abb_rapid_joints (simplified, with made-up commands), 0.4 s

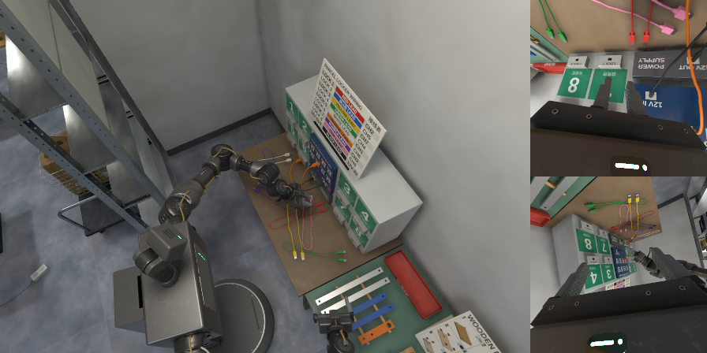R joints 79 56 -82 109 -40 16 70, 540 -171 319, 18 80 -57, -98 22 0, 110. L joints 54 52 -62 106 -48 -39 100, 620 303 191, 66 -17 -73, 25 97 1, 26. Torso joints 844. Base. Camera 378 -339 1643, 5 50 -86, 96 -26 -10
T_ROB_R: MoveAbsJ [78.5,55.5,-81.5,108.7,-40.3,15.9,70.2], v10, fine, tool0;
T_ROB_R: g_MoveTo 110.0;
T_ROB_L: MoveAbsJ [53.8,52.5,-62.4,105.8,-47.9,-38.5,100.3], v10, fine, tool0;
T_ROB_L: g_MoveTo 25.6;
Set_torso [844.4];
Set_base [0.0,0.0,0.0];

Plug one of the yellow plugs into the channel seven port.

T_ROB_L: MoveAbsJ [52.0,52.6,-65.2,106.2,-43.2,-27.4,85.3], v150, fine, tool0;
T_ROB_L: g_MoveTo 24.6;
Set_base [0.1,0.0,0.0];
